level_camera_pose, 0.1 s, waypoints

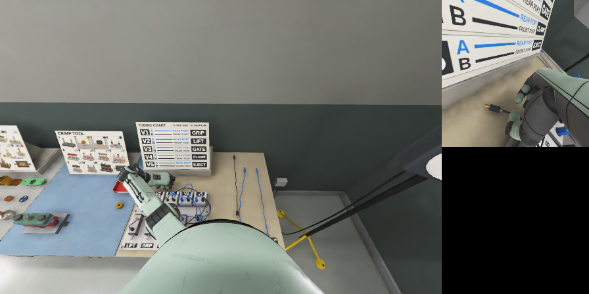R -339 864 438, 0 100 0, 94 0 33, 9, tips 22 36 129, 23 77 131, 8 53 90, -13 48 80. Base. Head 0 49. Camera 903, 0 75 66, 100 0 0
R415716359500600500594500533009t500500500i500500500m500500500r500500500 B500500500 E500500

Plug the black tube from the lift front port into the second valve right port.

R415717360499600501594500534009i500500499m500500501r500500499 B501500500
